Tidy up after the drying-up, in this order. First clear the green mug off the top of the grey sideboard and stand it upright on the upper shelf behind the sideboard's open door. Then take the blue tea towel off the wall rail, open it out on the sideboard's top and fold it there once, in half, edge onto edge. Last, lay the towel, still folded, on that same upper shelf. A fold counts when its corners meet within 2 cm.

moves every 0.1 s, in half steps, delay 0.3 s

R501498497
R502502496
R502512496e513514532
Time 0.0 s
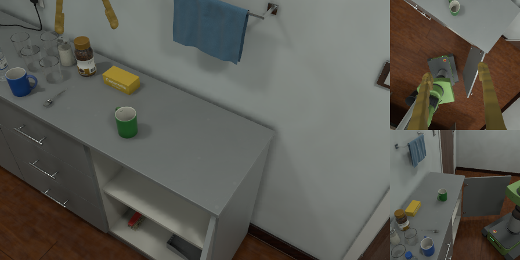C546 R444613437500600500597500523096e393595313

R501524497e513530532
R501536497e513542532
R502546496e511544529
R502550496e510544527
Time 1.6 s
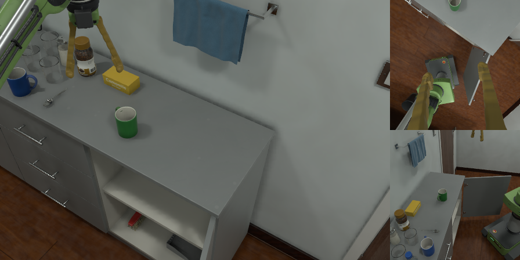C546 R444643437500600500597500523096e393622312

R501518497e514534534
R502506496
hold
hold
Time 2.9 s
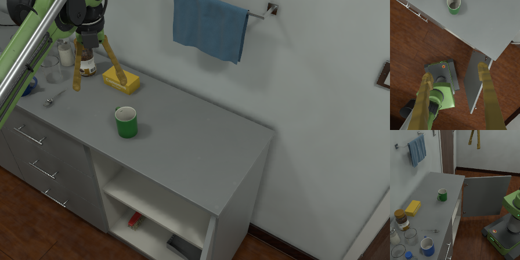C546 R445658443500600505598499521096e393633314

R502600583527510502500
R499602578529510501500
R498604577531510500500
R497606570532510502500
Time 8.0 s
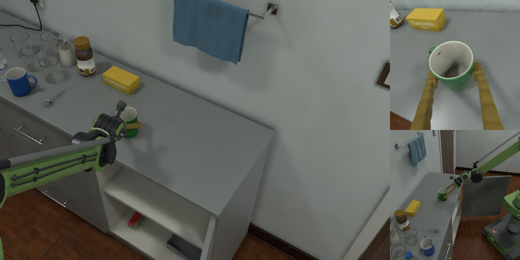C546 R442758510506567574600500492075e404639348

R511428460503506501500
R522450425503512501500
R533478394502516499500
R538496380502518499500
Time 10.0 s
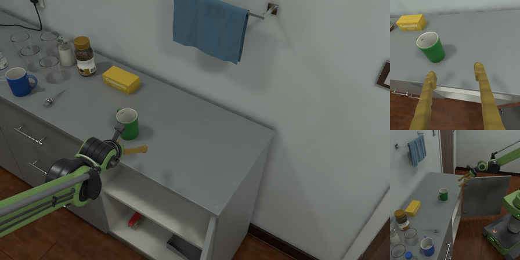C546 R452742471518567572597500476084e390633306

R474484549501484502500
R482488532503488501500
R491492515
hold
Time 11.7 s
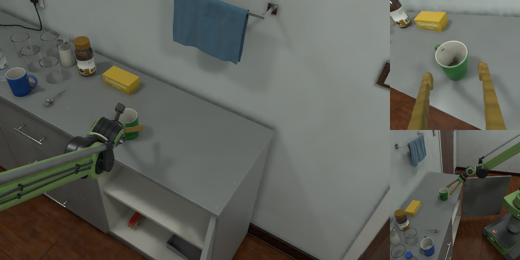C546 R443751499504566575600500495096e401635335

R502520522
R501510513
hold
hold
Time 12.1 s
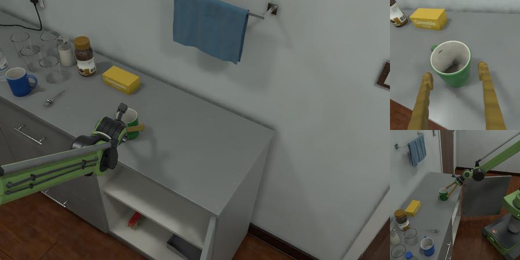C546 R444757505504566575600500495096e404638343

R501498497
R501498497500500500468
hold
hold
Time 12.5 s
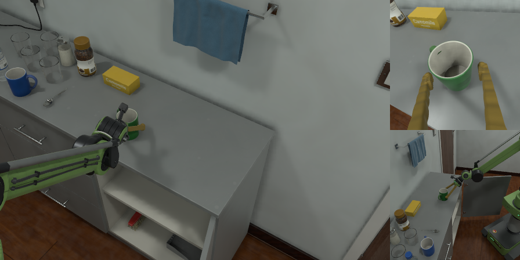C546 R444758507504566575600500495096e404639346

hold
hold
hold
hold
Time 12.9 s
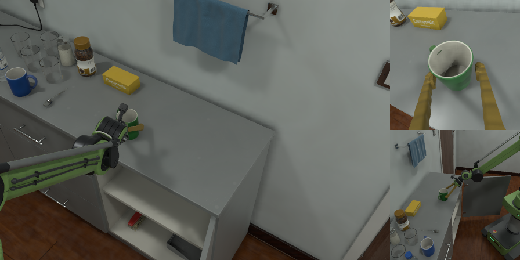C546 R444759507504566575600500495081e404639346

hold
hold
hold
R501478497
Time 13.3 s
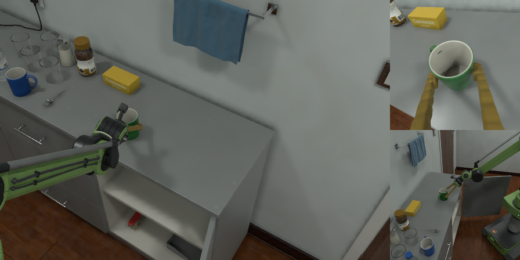C546 R444758507504566575600500495074e404639346

R502456496
R506434482500502500500
R511428465500506500500
R518446427502510499500
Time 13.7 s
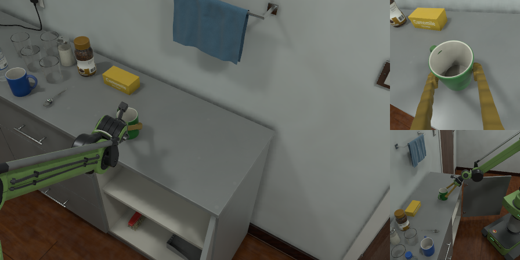C546 R444756507504567574600500495074e404638345

R530476397502516499500
R535492382503520501500
R535496379500520500500
R537498378500520500500
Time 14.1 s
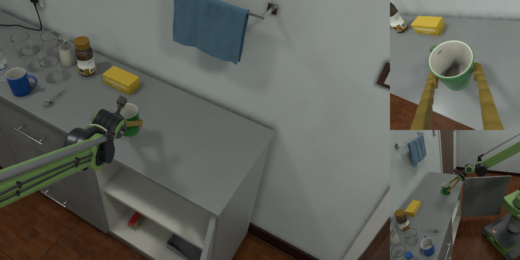C546 R446745497508567574599500490074e400635332

R537498378500520500500
R536498376500522500500
R536498376499522498500
R536498376499522498500
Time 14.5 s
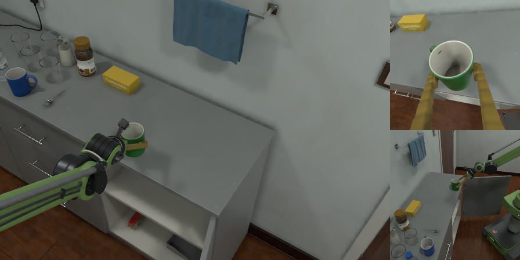C546 R454745472518566573597501476074e393633313

R537502378500520500500
R538518382500520500500
R541542392499522498500
R539570412497520499500
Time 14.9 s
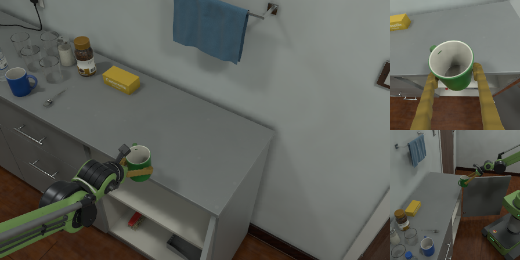C546 R461745447528567569592500462074e383634295

R535592436497516499500
R531604455498514501500
R527604464498512501500
R527594476497510502500
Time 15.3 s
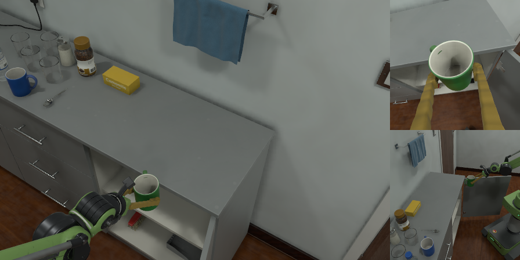C546 R469756427537566565587500450074e376635289

R528582485497508502500
R530576491497508502500
R536568506498506501500
R545558526498504501500
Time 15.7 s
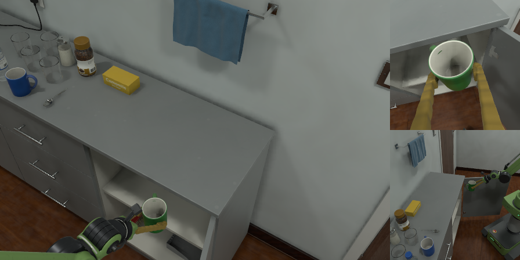C546 R474777421543566562582500443074e390633308

R551552541
R560548559
R570544574
R572548582
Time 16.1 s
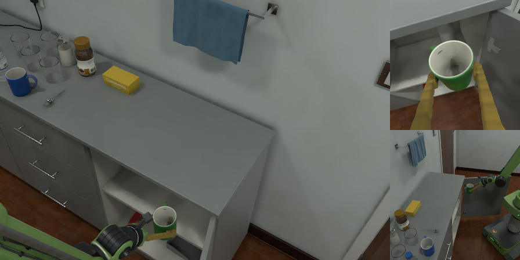C546 R482791424545567560580500440074e410636331

R570554579
R565564575
R561572571
R558580567
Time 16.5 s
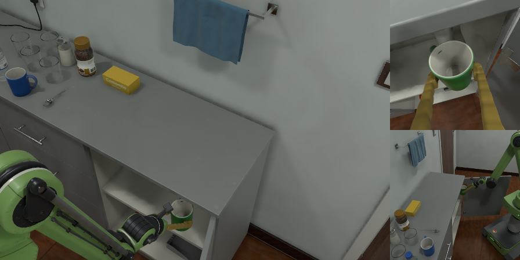C546 R496802440544567559580500440074e426644350

R556582564
R556584564
R555584565
R551578560
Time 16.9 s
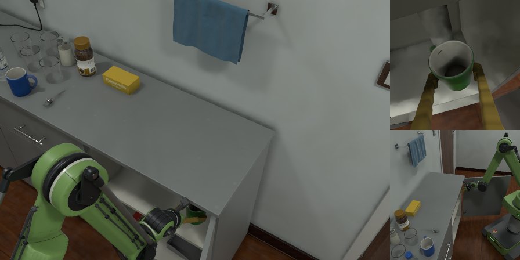C546 R509818455545567560580500440074e442659368

R545570554
R537556545
R528544537
R516534523
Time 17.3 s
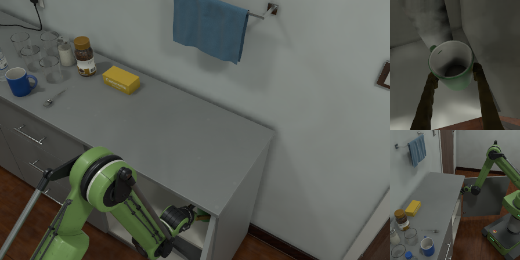C546 R520836469544567559580500440074e454677382

R509530511
R504526502
R500524500
R499514498
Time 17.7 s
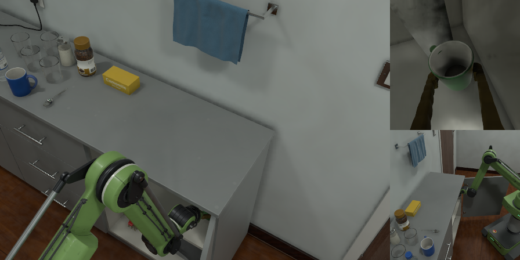C546 R525846476544567559580500440074e459688389

hold
hold
R501502497500502500522
hold
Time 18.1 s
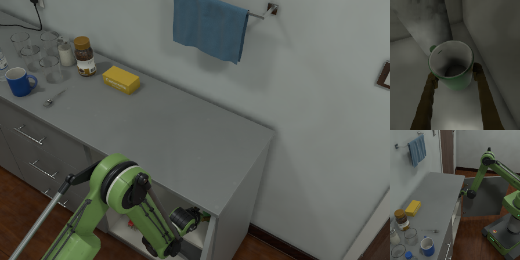C546 R525850477545567560580500440074e461693391

hold
hold
hold
hold
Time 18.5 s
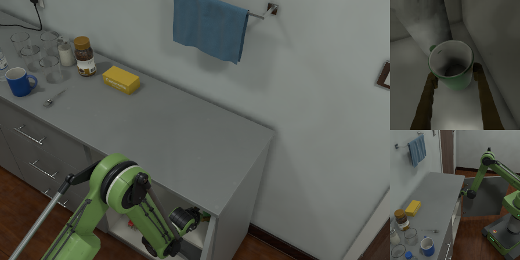C546 R525850476545567559579500439078e460693391

hold
hold
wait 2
R496480490
R488462481
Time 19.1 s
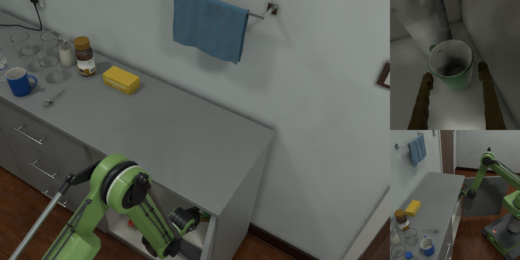C546 R525850476545567559579500439096e461693392

R482446471
R479440466
R471430457
R462426451
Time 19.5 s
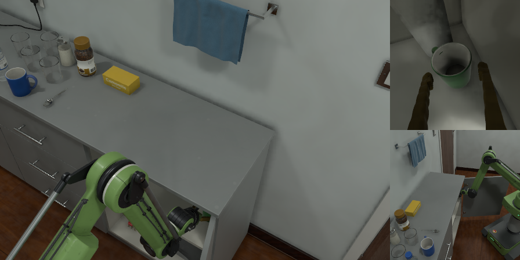C546 R524846474545567559579500439096e459689390

R454418441
R448412436
R445406431
R446410432
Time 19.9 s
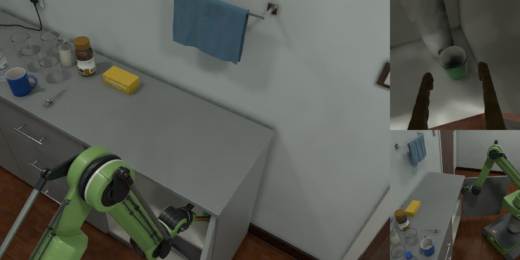C546 R517831465545567559579500439096e453676381

R442412430
R440418427
R436426420
R433436415
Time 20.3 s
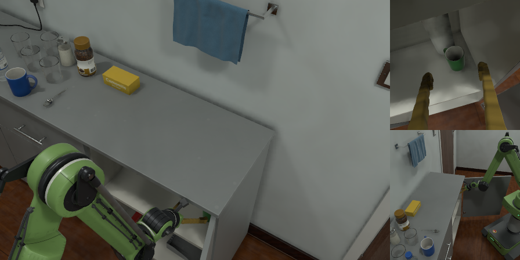C546 R505812451545567559579500439096e441658367

R427444413
R428450415
R439450432
R452446452
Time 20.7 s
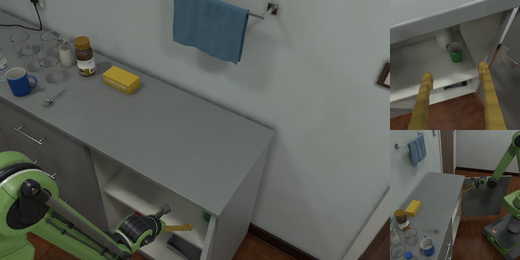C546 R491797434545567559579500439096e425643348

R459442464
R467434478
R475426494
R479420504
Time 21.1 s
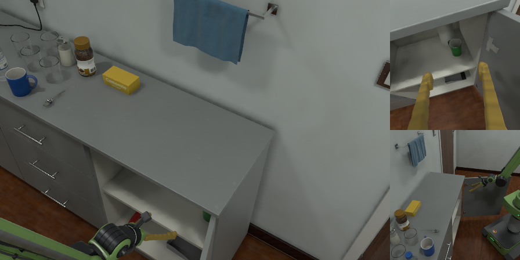C546 R479787421545567559579500439096e407635328

R480410513502498499500
R482400521502498496500
R489394535505494492497
R499396555507488484500
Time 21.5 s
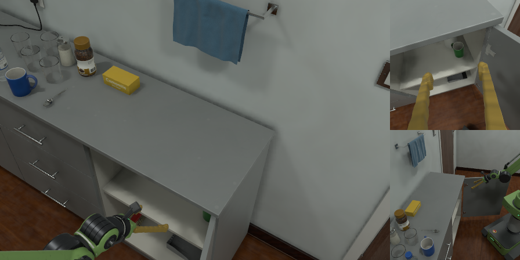C546 R473771420545568558579500439096e389633306

R512412573509480473492
R526438583511474465500
R533460588511474460495
R537468590510474459500
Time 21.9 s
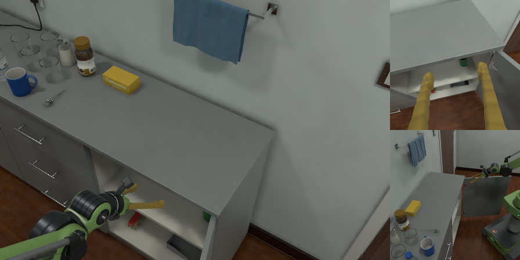C546 R471750429546563562583495444092e377635288

R536466588511476458495
R538468587510478456500
R538468587510482456495
R538466584509484454500
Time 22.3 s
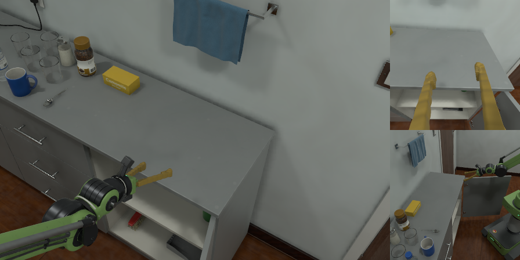C546 R477742448549545574587473459082e385633299

R537466583509486454495
R540466583509490454500
R538472573508492460495
R530480548504494472500
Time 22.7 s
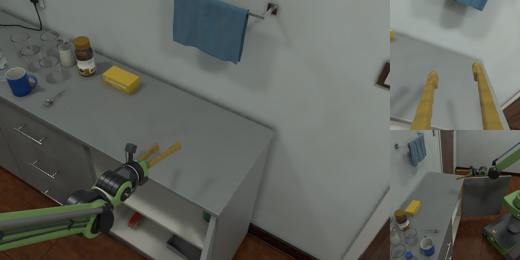C546 R484735467551524583579448467073e396633317

R520484525503498482500
R519486519505498485500
R519488519503498486500
R520488521503498486500
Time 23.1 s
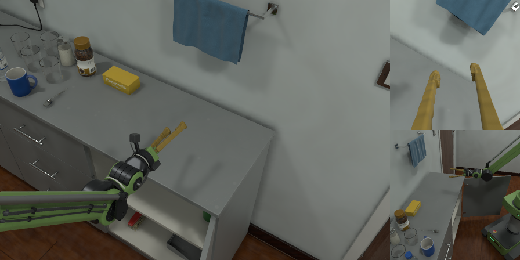C546 R490730481551508586565431468065e406636333

R519488519503498486495
R523488526504498483500
R522484528504500481500
R523484533503502479500
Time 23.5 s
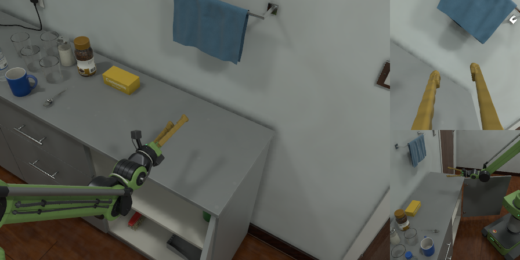C546 R492728487550500586558426466065e409637339

R520484532503502479500
R522482538504502476495
R527476559508502467500
R533470579510504459495
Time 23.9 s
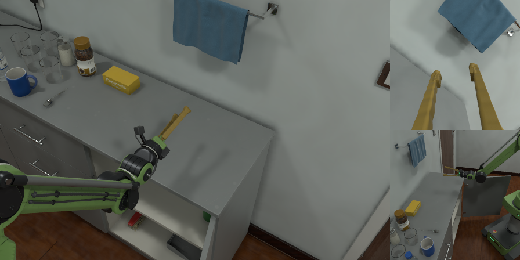C546 R495725494550491586547419465060e413640346

R536468588509508454500
R537464586511512453495
R537466586512516455500
R535468587512518455495
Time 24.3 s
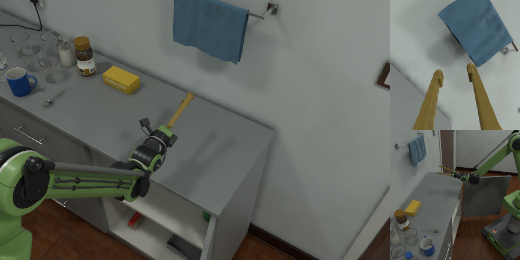C546 R500720508548475584525412460051e419646359

R533466583511518458500
R531470577510518463497
R523476559508516471500
R514484538506510480500
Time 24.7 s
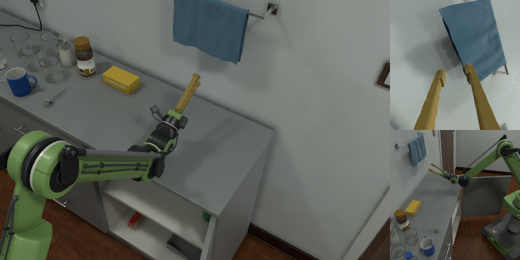C546 R507714527545454576490413453042e428658377

R508488516
R504494502502502496500
R501496497
hold
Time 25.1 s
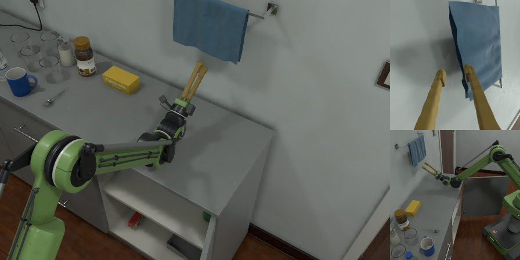C546 R511710538543442569470419450040e433670389

R503498501
R511496514
R519496526
R521496534
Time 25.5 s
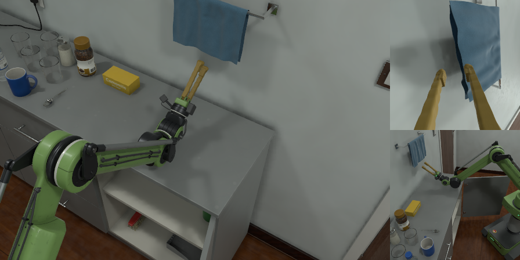C546 R512709539543441569469419450040e433671390

R519494531
R516486525
R511474514
R506466506
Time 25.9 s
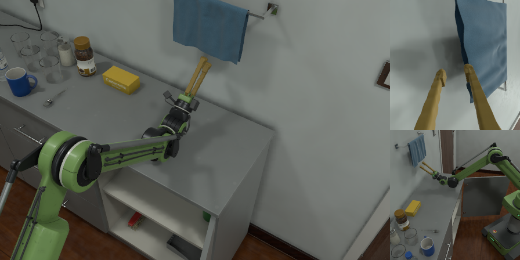C546 R515709545543441569469419450040e435674392

R503464501
R501462497
R501464497
R500464496
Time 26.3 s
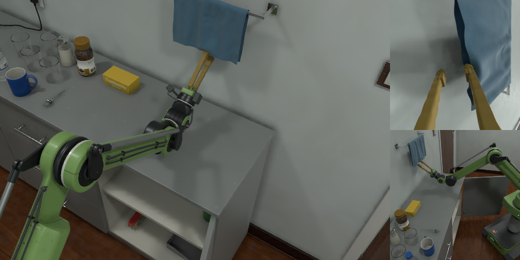C546 R517704548543441569469419450040e435675393

R500464496
R499464494
R500470496
R500482496
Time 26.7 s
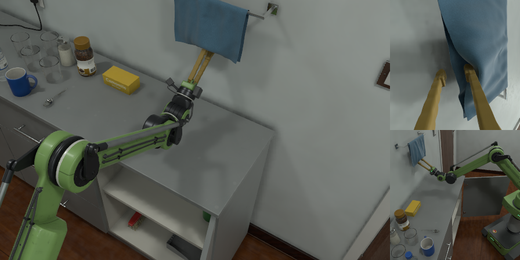C546 R517697548543441569469419450040e434672390

hold
hold
hold
R502496499500500500490
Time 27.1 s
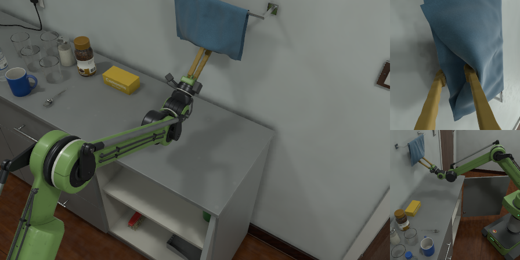C546 R516692547543441569469419450040e432669388

R502496499500500500490
R501498497500500500490
R501498497500500500490
R501498497500500500490
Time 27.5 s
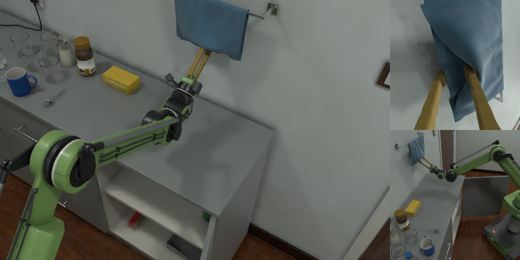C546 R517692547543441569469419450037e432669388

R501498497500500500490
R501498497500500500490
R501496497500500500490
R501498497500500500492
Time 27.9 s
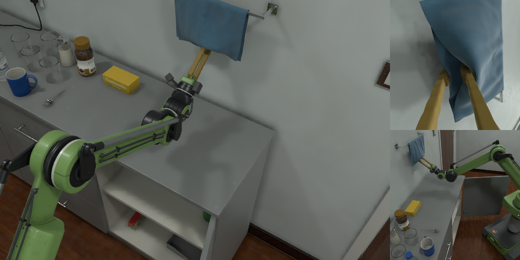C546 R516692547543441569469419450020e432669388

R501498497500500500495
hold
hold
hold
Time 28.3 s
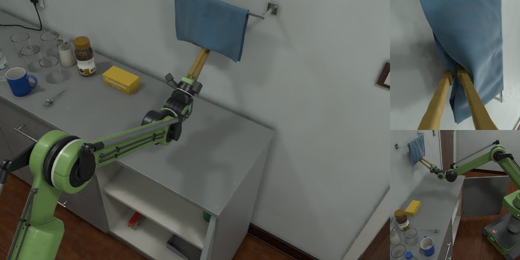C546 R516692547543441569469419450002e432669388

hold
hold
hold
hold
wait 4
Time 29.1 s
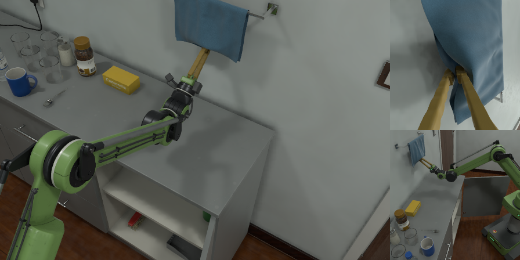C546 R516692547543441569469419450001e432669388

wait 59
R497500492493498504500
R493502485484494508500
R487502475475492513500
R486506473470492516500
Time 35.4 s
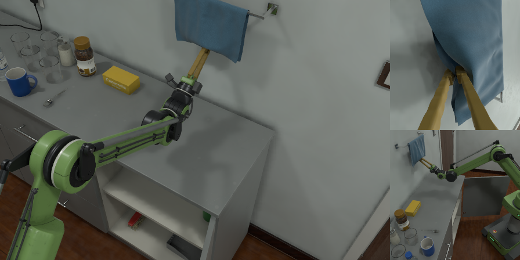C546 R516692547543442569469419450001e432669388

R482504471467494518500
R485508472465494519500
R482508471465496519500
R487508468467498518500
